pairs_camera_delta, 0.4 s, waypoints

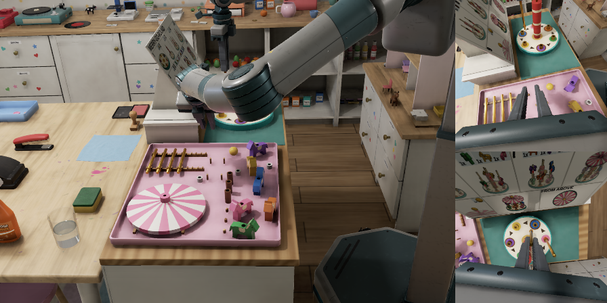R -9 -315 1755, 6 86 50, 32 -49 81, 9. L -62 -86 1493, 13 41 90, 99 3 -16, 20. Base. Camera 1570, -5 -86 -50

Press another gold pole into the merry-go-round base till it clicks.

R: position x=-2 y=-5 z=+13 rotation rx=+0.6 ry=+0.2 rz=+0.4 grip=-9 | L: position x=-48 y=+38 z=-1 rotation rx=-20.7 ry=-3.0 rz=+1.6 | base forward=+0 left=+0 turn_left=+0.0
